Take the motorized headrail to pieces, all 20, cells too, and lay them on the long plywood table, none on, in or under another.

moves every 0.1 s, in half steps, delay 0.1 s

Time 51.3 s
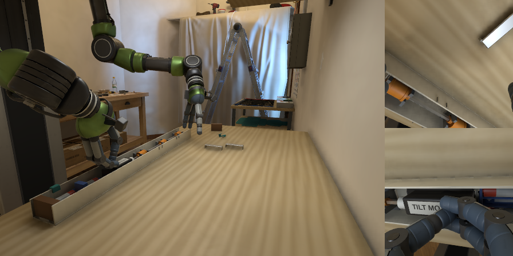C513 R451543371511595528464530412000t500499642i512500644m488500644e366468375 L498539446492599492519493402126t500575646i512426647m488426647e415467478

L457504523504550491500
L457504523506550491500
L457502523504550493500
L457502523506548493500
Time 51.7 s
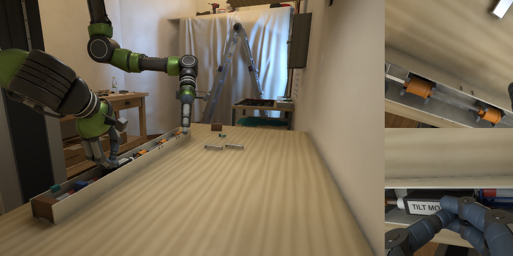C513 R451543371511595528464530412000t500500642i512500644m488500644e366468375 L491539450495600496494495400126t500575646i512426647m488426647e411468478

L459502523506546493500
L465502518503540495500
L472502514503532495500
hold
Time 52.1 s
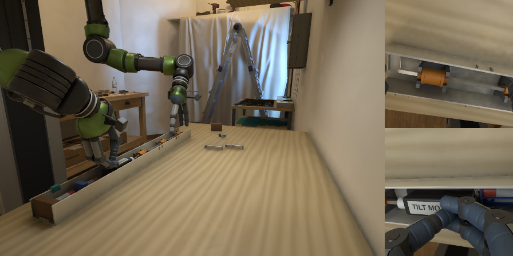C513 R451543371511595528464530412000t500499642i512500644m488500644e366468375 L485540453499600499470498405126t500575646i512426647m488426647e407468479

hold
hold
hold
hold
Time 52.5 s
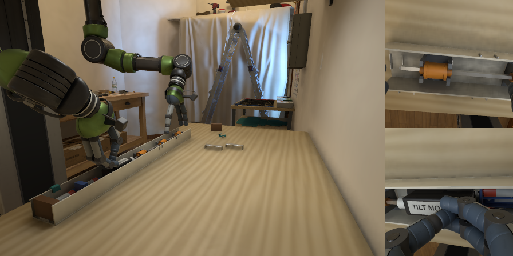C513 R451543371511595528464530412000t500500642i512500644m488500644e366468375 L484540454500600500464500407126t500575646i512426647m488426647e406468479

hold
L500500500
L498502500
hold
hold
L500500500
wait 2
L500512498500502500500
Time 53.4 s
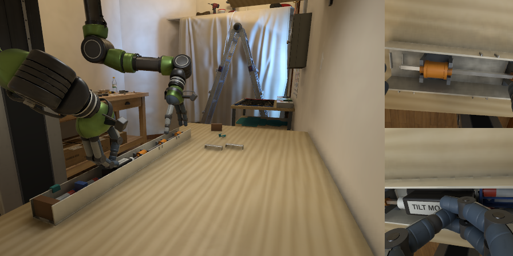C513 R451543371511595528464530412000t500500642i512500644m488500644e366468375 L483540454500600500464500407126t500575646i512426647m488426647e406468479

L500522498
L503530497
L503528497
L503526497
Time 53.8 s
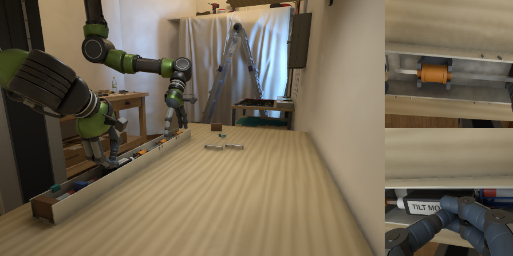C513 R451543371511595528464530412000t500500642i512500644m488500644e366468375 L484544454500600500463500407126t500575646i512426647m488426647e407468479

L500522498
hold
hold
L501504504
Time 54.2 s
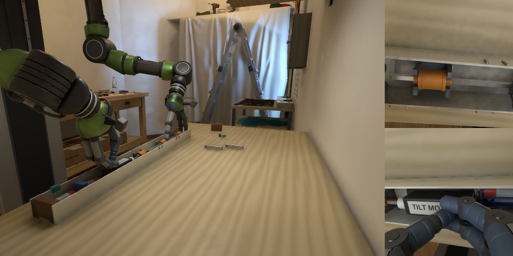C513 R451543371511595528464530412000t500500642i512500644m488500644e366468375 L484546454500600499463499407126t500576645i512426647m488426647e408468478

L504504509t500499500
L507504514
L508504518
L510502525t500496501
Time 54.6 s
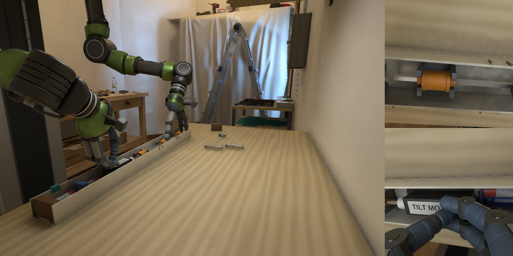C513 R451543371511595528464530412000t500499642i512499644m488500644e366468375 L484546456500600499463499407126t500578644i512426647m488426647e409468479

L513502530t500496502
L514502534t500496502
L514502536t500496502
L514502536t500495502
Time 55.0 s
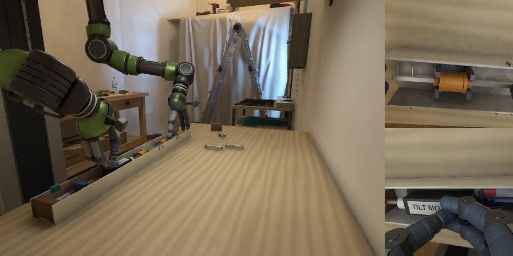C513 R451543371511595528464530412000t500499642i512499644m488500644e366468375 L486546461500600499463499407126t500577644i512426647m488426647e410468479

L516502537
L516502535t500495502
L515502532t500495502
L509502523
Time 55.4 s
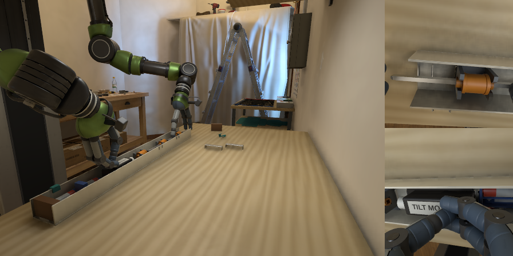C513 R451543371511595528464530412000t500499642i512499644m488500644e366468375 L489546466500600498463498407126t500576645i512426647m488426647e413467479

hold
L503490505t500495502
L501478502
L500468500t500496502
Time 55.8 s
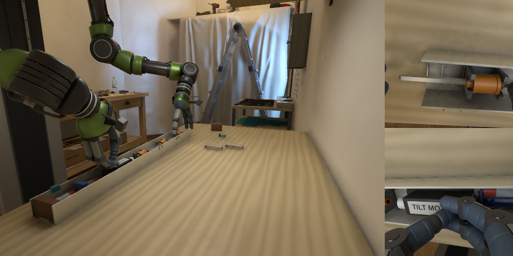C513 R451543371511595528464530412000t500499642i512499644m488500644e366468375 L489545468500600499463499407126t500572646i512426647m488426647e413467479

L500466500t500501500
L500476498t500503499
Lt500504499
L499496498t500503499
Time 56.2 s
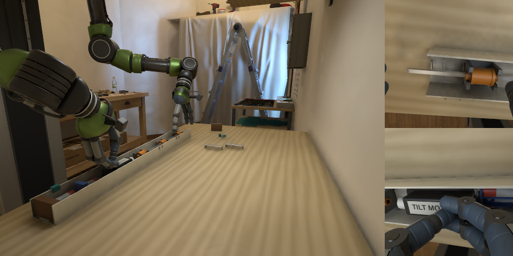C513 R451543371511595528464530412000t500499642i512499644m488500644e366468375 L489541468500600500463500407126t500574646i512426647m488426647e412468479

hold
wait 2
L497506489502502500500
L491512477
L491522477
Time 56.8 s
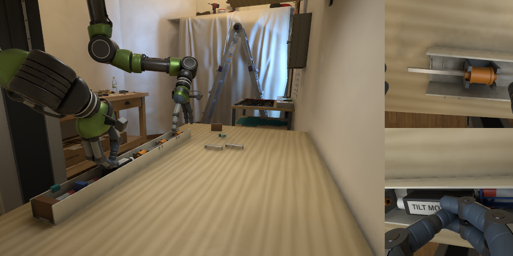C513 R451543371511595528464530412000t500499642i512499644m488500644e366468375 L489541467500600500463500407126t500575646i512426647m488426647e411468479

L494528484
L498530493
L500526498
L500518500
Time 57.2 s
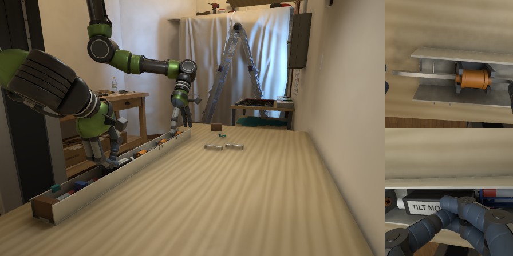C513 R451543371511595528464530412000t500499642i512499644m488500644e366468375 L488545465499600500463500407126t500575646i512426647m488426647e412468479

L502510500
L501506504
L504506509t500498500
L507506514t500497501
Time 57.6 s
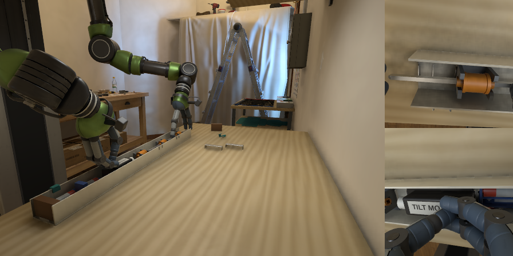C513 R451543371511595528464530412000t500499642i512499644m488500644e366468375 L488546465499600499462499407126t500577645i512426647m488426647e413467479

L508504518
Lt500495502
L504500509t500494503
L503490505t500493503
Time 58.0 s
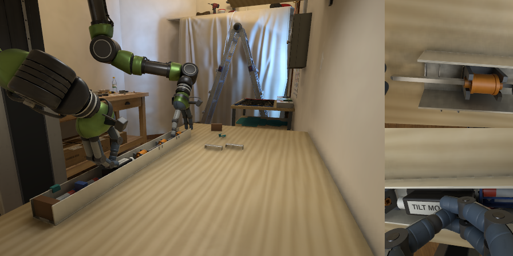C513 R451543371511595528464530412000t500499642i512499644m488499644e366468375 L489546468499600499462499407126t500578644i512426647m488426647e414467479

L501478502t500493503
L502468500t500494502
L500466498502500499500t500499501
L500474498t500502499
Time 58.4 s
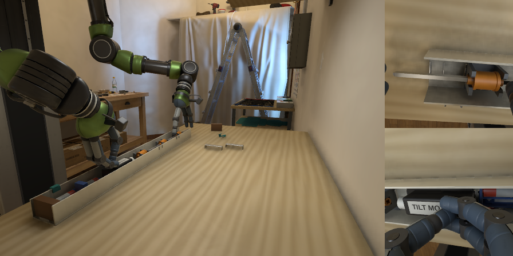C513 R451543371511595528464530412000t500499642i512499644m488499644e366468375 L489543468500600500463500407126t500572647i512426647m488426647e412468479

Lt500503499
hold
hold
hold
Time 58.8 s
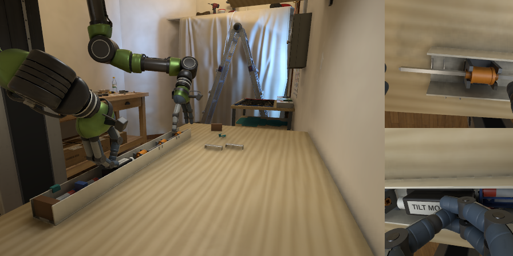C513 R451543371511595528464530412000t500499642i512499644m488499644e366468375 L489541468500600501463501407126t500574646i512426647m488426647e412468479

L502498500500492500500t500492500i500509500m500508500
L503496503500482500500t500489500i500512500m500512500
L502496507500470500500t500489500i500511500m500511500
L504494509500460500500t500490499i500510499m500510499
L505494512500452500500t500490500i500511500m500511500
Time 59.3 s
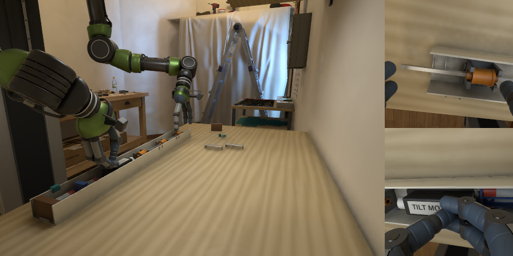C513 R451543371511595528464530412000t500499642i512499644m488499644e366468375 L489540469500600501473500404108t500563646i512438647m488438647e410468479

L505492512500450500500t500490500i500511500m500511500
L505492512500448500500t500489500i500512500m500512500
L505492512500448500500t500489500i500512500m500511500
L507494512500448498500t500489500i500512500m500511500
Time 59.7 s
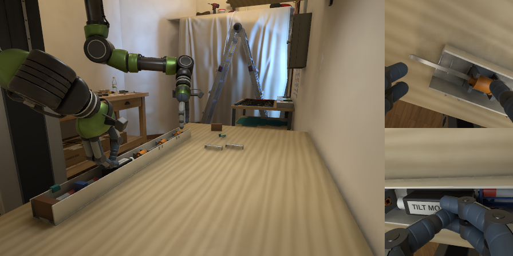C513 R451543371511595528464530412000t500499642i512499644m488499644e366468375 L490539471499600500501500400082t500551646i512452647m488452647e406468479

L505496512500448500500t500489500i500512500m500512500
L505496512500450498500t500489500i500512500m500512500
L505496512500450500500t500488500i500512500m500512500
L505500514500450500500t500488500i500512500m500512500
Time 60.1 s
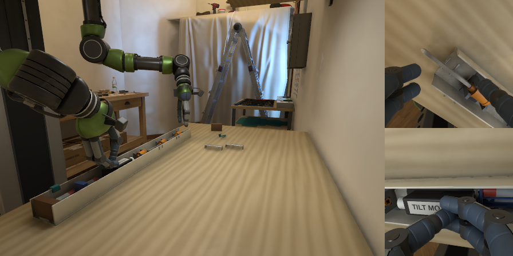C513 R451543371511595528464530412000t500499642i512499644m488499644e366468375 L491538473500600500529500404055t500537646i512466647m488465647e402468478

L505500514500448500500t500487500i500512500m500512500
L505502514500448498500t500496499i500503499m500503499
L505504512500448498500t500488496i500510497m500510497
L505506512500448498500t500497499i500502499m500502499
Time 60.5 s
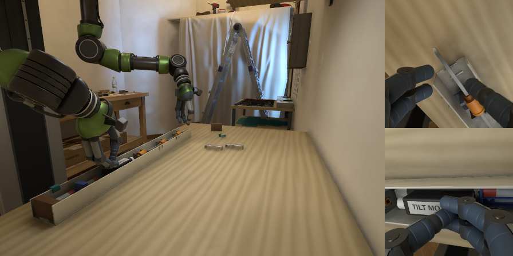C513 R451543371511595528464530412000t500499642i512499644m488499644e366468375 L492538476499600500556500417033t500526646i512476646m488475646e398468478

L505506512500448500500t500488497i500509498m500509498
L505508512500450500500t500501502i500500502m500500502
L505508512500450500500t500496499i500503500m500503500
L505508512500450498500t500504502i500497502m500498502
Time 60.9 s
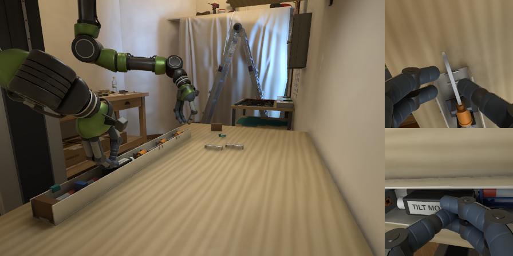C513 R451543371511595528464530412000t500499642i512499644m488499644e366468375 L493539478499600500577500436020t500518644i512482646m488481646e396467477

L506510510500450498500t500503501
L506522508500460498500i500498501m500498501
L505536505502470500500
L503544505
